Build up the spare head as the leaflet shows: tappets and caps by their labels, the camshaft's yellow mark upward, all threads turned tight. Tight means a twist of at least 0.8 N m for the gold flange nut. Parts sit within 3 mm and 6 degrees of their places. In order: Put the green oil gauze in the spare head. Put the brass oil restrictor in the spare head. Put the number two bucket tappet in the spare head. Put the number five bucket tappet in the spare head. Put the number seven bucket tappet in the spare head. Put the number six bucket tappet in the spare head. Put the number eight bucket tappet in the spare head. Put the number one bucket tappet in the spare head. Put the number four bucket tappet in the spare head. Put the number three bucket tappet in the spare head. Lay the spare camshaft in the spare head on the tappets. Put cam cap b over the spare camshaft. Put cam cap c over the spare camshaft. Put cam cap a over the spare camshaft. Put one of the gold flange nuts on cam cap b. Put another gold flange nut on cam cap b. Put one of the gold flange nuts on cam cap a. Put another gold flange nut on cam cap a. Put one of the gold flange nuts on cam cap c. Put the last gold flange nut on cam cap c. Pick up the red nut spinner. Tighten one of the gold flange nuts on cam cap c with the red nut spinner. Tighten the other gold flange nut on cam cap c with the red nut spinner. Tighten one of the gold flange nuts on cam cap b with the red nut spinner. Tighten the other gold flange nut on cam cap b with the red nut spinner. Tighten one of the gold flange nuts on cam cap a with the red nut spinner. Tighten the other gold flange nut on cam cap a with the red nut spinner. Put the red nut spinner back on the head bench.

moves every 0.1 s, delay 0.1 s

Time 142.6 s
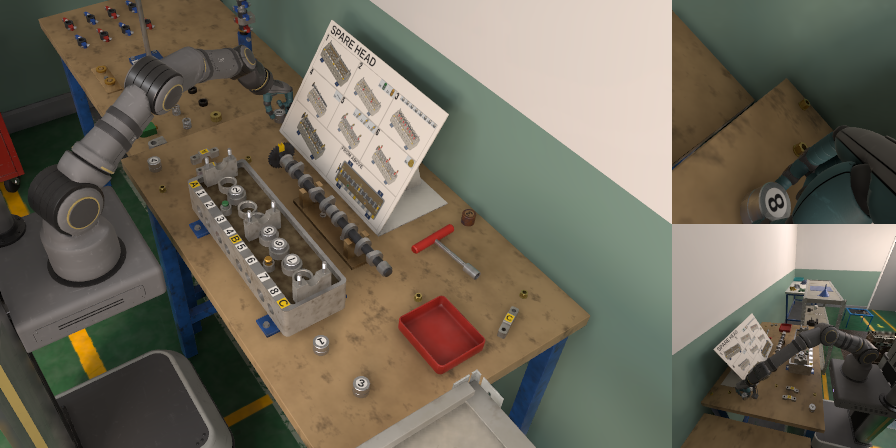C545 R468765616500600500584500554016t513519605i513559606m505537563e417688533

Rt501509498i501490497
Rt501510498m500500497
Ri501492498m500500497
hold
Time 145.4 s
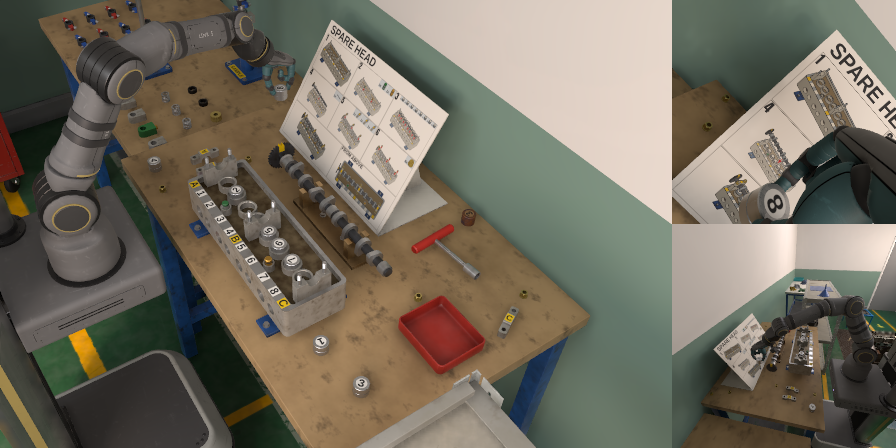C545 R472725583500600501584499554015t513520604i513557605m505538553e408662505

R511484427
R512488427
R512491426
R512493426
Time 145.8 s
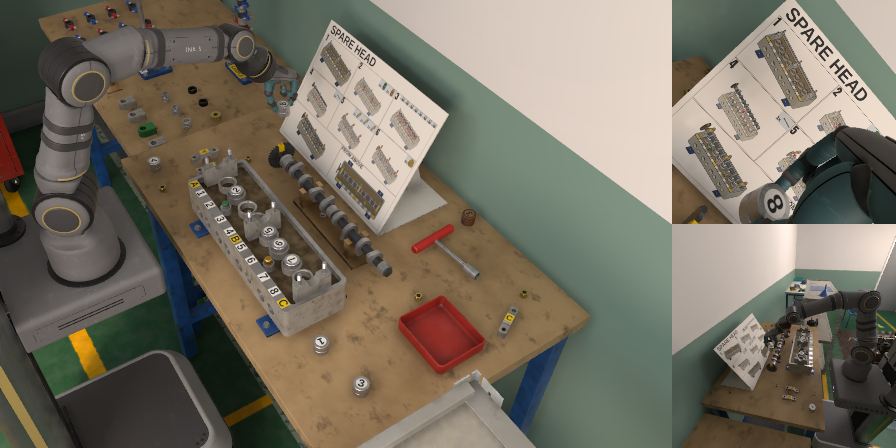C545 R475719558500600500584500554015t513520604i513557605m505538553e395655493

R512495426
R512497426
R512499426
R512501426
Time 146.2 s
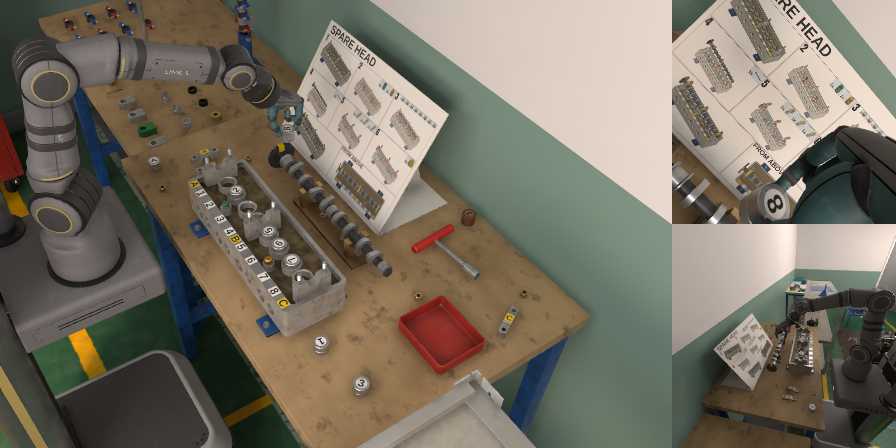C545 R478718534500600500584500554015t513520604i513557605m505538553e386653491

R511503426
R511505427
R511507427
R511510427
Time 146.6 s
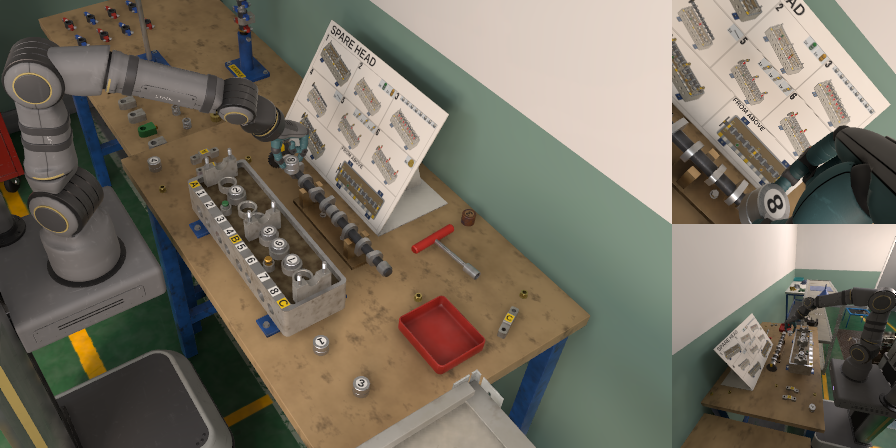C545 R481719514500600500584500554015t513520604i513557605m505538553e385653490

R511512427
R512514428
R511517429
R511520430
